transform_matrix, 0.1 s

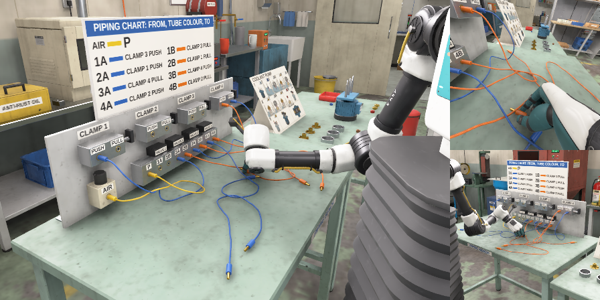R 386 -483 15, 36 -30 -88, -65 -76 -1, 1, tips 16 35 125, 16 58 127, 6 44 75, -10 40 66, -21 39 60. Base. Camera 454 589 528, 1 -92 -38, -100 -1 1
matrix: 0.665 -0.654 0.361 0.386 -0.580 -0.757 -0.303 -0.483 0.471 -0.008 -0.882 0.015; gripper: 0.001; thumb: 0.016 0.035 0.125; index: 0.016 0.058 0.127; middle: 0.006 0.044 0.075; ring: -0.010 0.040 0.066; little: -0.021 0.039 0.060
base: 0.000 0.000 0.000

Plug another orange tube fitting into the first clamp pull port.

matrix: 0.667 -0.654 0.357 0.386 -0.581 -0.757 -0.300 -0.483 0.466 -0.008 -0.885 0.012; gripper: 0.000; thumb: 0.016 0.049 0.121; index: 0.018 0.043 0.122; middle: 0.006 0.044 0.072; ring: -0.010 0.040 0.063; little: -0.020 0.039 0.057
